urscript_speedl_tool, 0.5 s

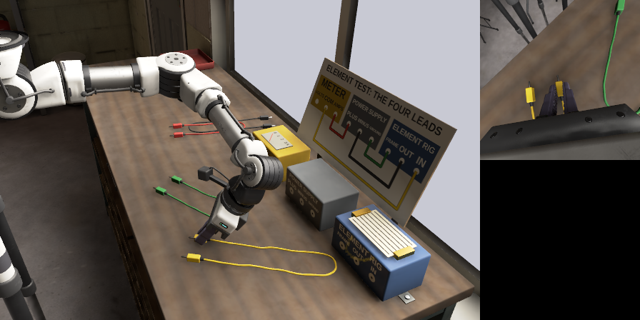R -85 654 710, -56 82 10, 17 0 99, 12. Base. Camera 671, 0 54 84, 100 0 0

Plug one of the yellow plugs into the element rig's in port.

speedl(in_tool([0.033, 0.003, -0.047, 0.00, 0.00, 0.00]), a=5)
rq_move(254)
set_base([0.000, 0.000, 0.000])
